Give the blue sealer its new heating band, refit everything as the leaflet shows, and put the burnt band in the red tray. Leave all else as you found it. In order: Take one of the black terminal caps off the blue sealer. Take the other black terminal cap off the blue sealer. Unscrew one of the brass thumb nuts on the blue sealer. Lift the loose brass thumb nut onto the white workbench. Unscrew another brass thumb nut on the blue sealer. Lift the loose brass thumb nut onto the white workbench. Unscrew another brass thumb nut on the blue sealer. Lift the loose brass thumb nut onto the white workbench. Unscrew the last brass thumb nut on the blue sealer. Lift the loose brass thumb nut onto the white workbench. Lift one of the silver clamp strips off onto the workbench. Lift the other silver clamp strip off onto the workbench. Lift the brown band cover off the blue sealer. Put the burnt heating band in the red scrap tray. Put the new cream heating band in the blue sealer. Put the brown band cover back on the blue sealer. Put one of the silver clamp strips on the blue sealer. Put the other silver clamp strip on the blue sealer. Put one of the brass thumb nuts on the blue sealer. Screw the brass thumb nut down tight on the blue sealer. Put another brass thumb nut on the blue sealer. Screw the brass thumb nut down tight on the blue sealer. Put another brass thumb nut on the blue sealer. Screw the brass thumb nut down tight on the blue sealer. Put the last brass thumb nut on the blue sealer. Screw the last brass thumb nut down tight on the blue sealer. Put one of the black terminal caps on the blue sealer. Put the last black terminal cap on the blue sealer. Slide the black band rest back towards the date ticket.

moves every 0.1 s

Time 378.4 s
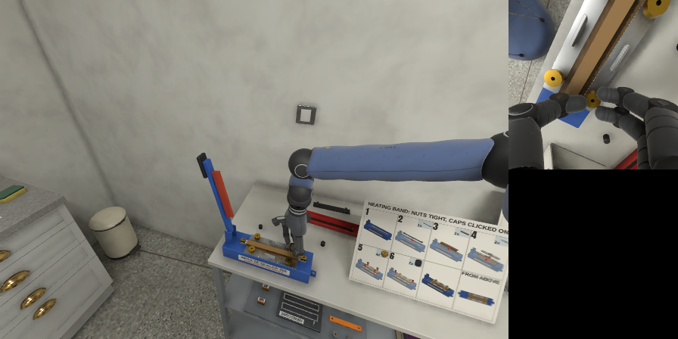C533 R536669383500600500486500599011t500480659i515514660m485514660e631553343

R499500498500496500500t500501500i500499500m500499500e497489501
R499500498500491500500t500499500i500501500m500501500e497492501
R499499498500484500500t500497500i500503500m500503500
R499500499500471500500t500495500i500504500m500504500
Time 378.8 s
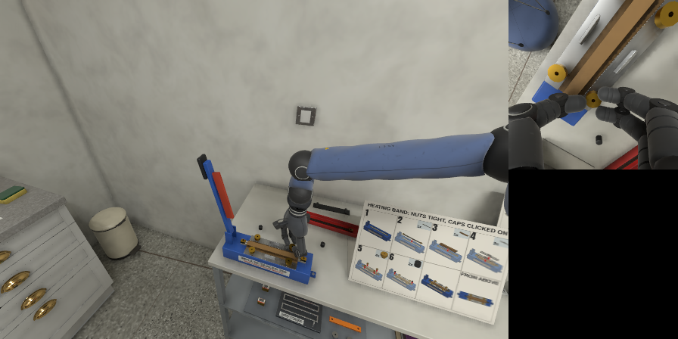C533 R536670383500600500473500596013t500479659i515515660m485514660e630549344

R499499499500459499500t500494500i500507500m500508500
R499498499500453499500t500497500i500507500m500507500e497490501
R498498499500453500500t500499500
R499498499500453500500t500501500e497487500
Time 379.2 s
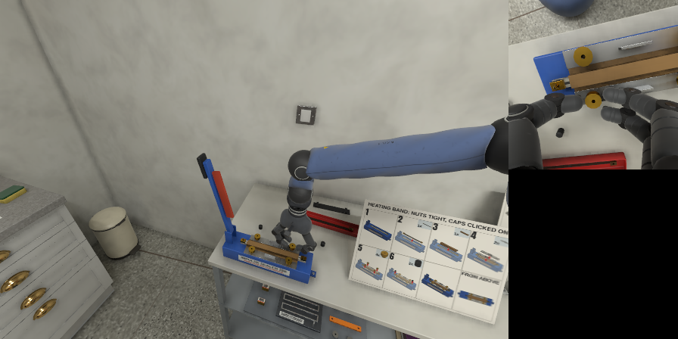C533 R536669383500600500414500550026t500474659i515523660m485522660e628545344

R499498499500454500500
R499499500500454500500
R500499500500454499500e496489501
R499499499500454499500
